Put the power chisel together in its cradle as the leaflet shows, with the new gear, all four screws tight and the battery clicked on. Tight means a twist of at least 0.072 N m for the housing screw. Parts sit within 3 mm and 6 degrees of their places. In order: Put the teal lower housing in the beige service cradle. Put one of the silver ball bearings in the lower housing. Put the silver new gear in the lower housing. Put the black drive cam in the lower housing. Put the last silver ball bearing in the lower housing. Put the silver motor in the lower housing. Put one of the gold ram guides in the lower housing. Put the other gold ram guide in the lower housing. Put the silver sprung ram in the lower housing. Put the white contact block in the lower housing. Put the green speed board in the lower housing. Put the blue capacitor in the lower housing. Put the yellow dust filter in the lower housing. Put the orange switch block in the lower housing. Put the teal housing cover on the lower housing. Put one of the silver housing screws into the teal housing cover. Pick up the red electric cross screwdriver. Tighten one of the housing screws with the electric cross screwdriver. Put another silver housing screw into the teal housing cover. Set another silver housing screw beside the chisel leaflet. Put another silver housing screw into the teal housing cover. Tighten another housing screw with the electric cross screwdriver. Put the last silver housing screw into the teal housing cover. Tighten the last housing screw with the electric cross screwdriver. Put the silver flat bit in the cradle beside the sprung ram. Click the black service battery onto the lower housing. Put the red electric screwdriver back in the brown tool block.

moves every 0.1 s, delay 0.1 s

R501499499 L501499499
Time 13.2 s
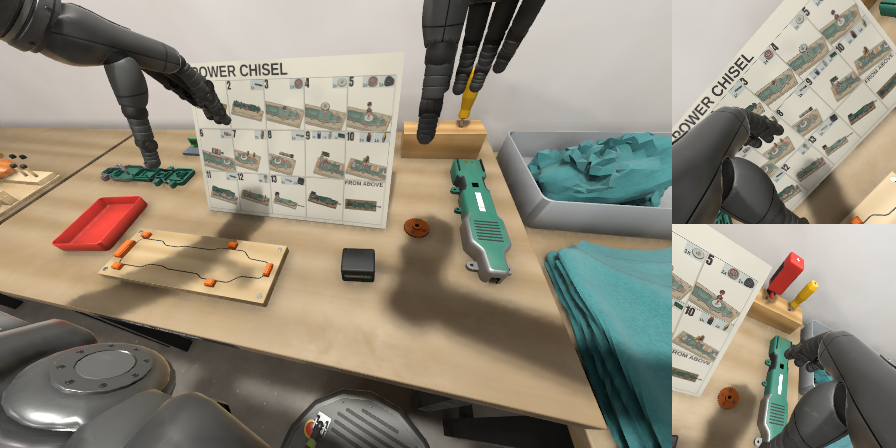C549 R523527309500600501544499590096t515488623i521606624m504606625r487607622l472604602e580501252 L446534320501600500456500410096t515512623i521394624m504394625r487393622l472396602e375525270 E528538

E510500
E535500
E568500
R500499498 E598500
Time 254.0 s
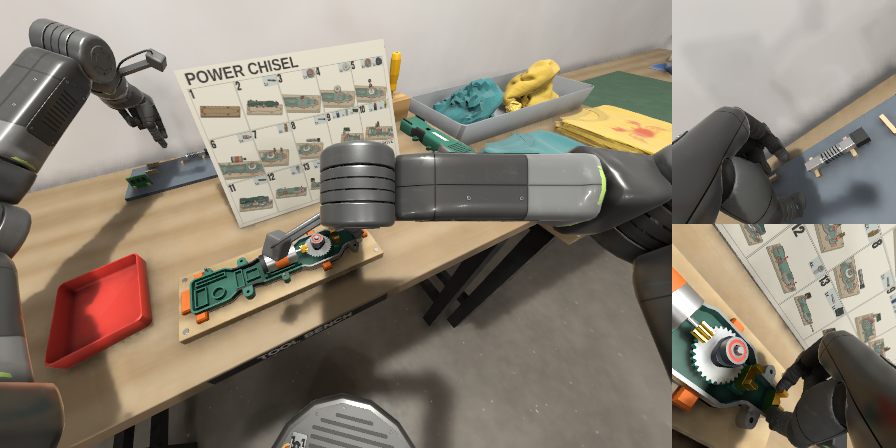C549 R504582318531594515457500590007t515531624i515562625m507545563r490543556l478542551e579541287 L386568383500600500544500410021t515479624i515428626m507456574r490460566l479461560e387545288 E511537

R501501498
hold
hold
R501501499t502509498i501491497
Rt501503499i501497499
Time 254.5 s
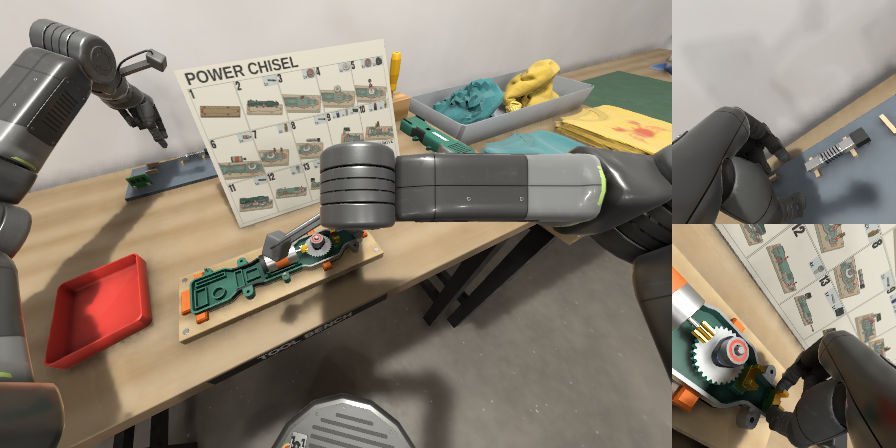C549 R504582318531594515457500591007t515531624i515562625m507545563r490543556l478542551e579541287 L386568383500600500544500410021t515479624i515428626m507456574r490460566l479461560e387545288 E511537

Rt500499500i500501500
Rt500499500i500501500
Rt500498500i500502500
Rt500498500i500502500
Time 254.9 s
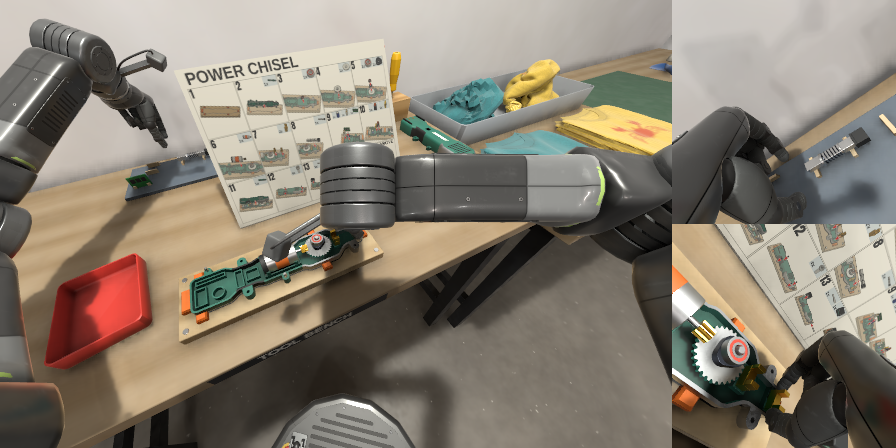C549 R504583318532594515457500590010t514529624i515564625m507545563r490543556l478542551e579541287 L386568383500600500544500410021t515479624i515428626m507456574r490460566l479461560e387545287 E511537

Rt500495500i500505500m500500502r500499501l500499501
Rm500499506r500499502l500498504
Rm500498507r500498506l500499503
Rm499499507r500500506l500499505
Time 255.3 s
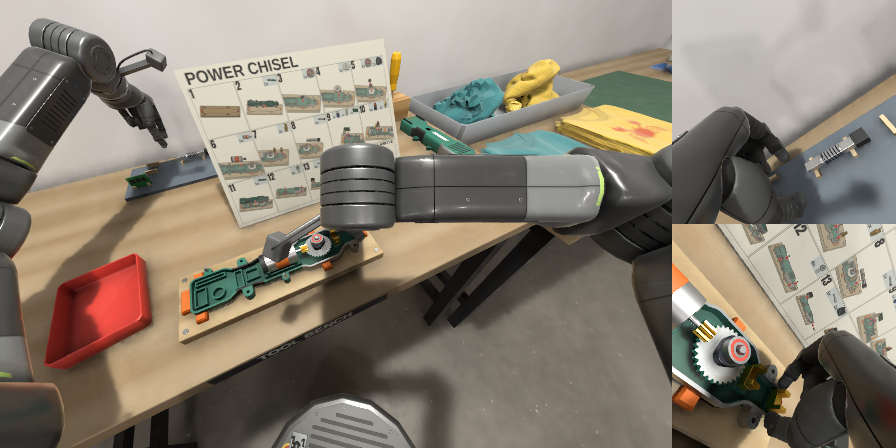C549 R505583318532594515457500590016t514525624i515568625m507544567r490542557l478540554e579541287 L386568383500600500544500410021t515479624i515428626m507456574r490460566l479461560e387545287 E511537

Rm499500505r500499506l500499505
Ri500501500m500500502r500499505
Rm500501502
Rt501500500
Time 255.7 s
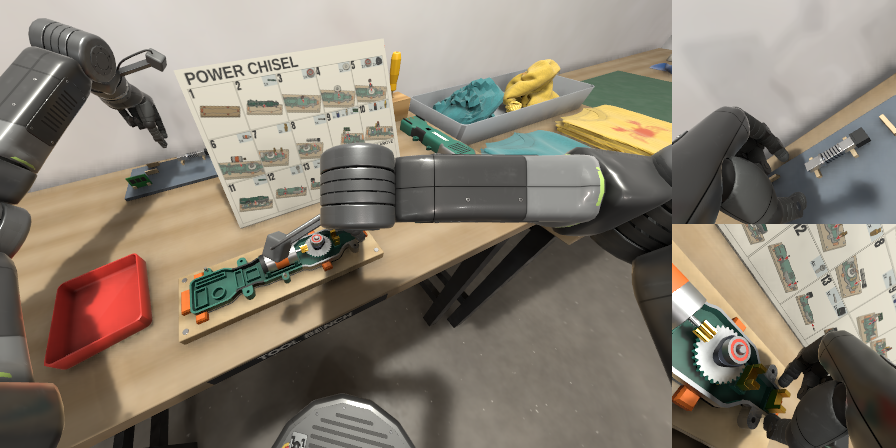C549 R505583318532594515457500590017t514524624i515570625m506543572r490541565l478539559e579541287 L386568383500600500544500410021t515479624i515428626m507456574r490460566l479461560e387545287 E511537

hold
Rm500500501
hold
R501497499
R500486498
R502473498
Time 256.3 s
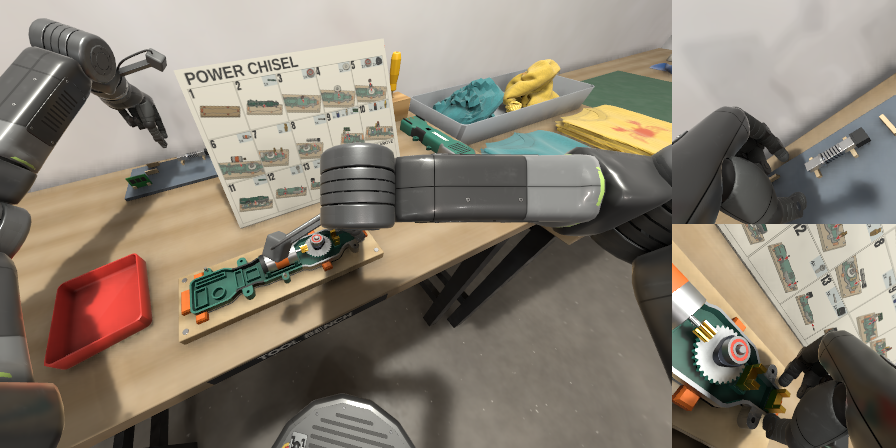C549 R505581318532594515457500590018t515524624i515570625m506543574r490541566l478539559e579540287 L386568383500600500544500410021t515479624i515428626m507456574r490460566l479461560e387545287 E511537

R512465495500502501500
R526464491500504502500
R542472487499506504500
R553481484499508505500
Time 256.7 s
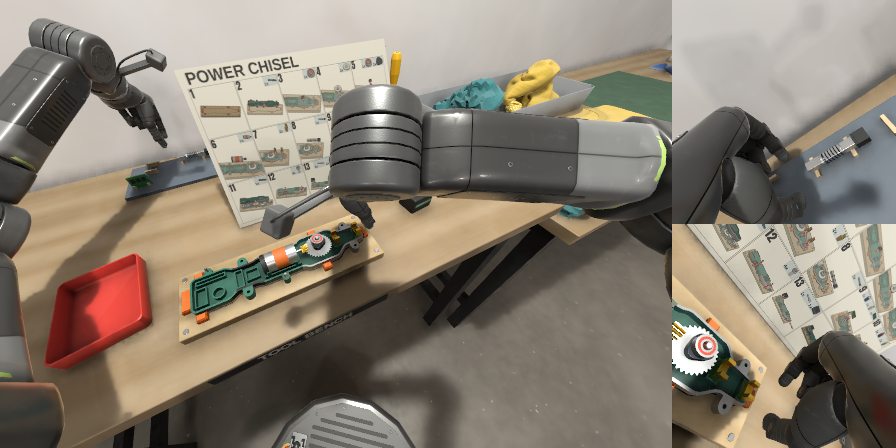C549 R511569316530594514461499592018t515524624i515570625m506543574r490541566l478539559e587534283 L386568383500600500544500410021t515479624i515428626m507456574r490460566l479461560e387545287 E511537

R557487482499509505500
R554489482499508505500
R553491484498508505500
R554493486498508505500
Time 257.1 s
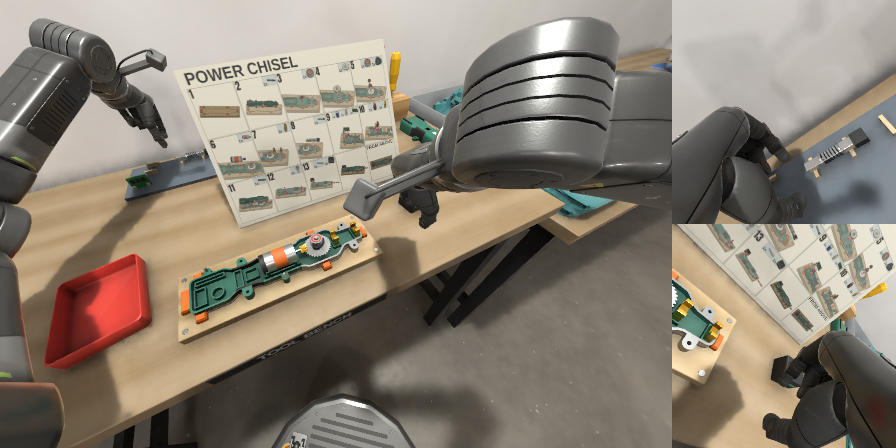C549 R533564309524597509472498596018t515524624i515570625m506543574r490541566l478539559e608536270 L386568383500600500544500410021t515479624i515428626m507456574r490460566l479461560e387545287 E511537

R554492487498508505500
R555490486499508505500
R556489485499508505500
R556489485499508505500
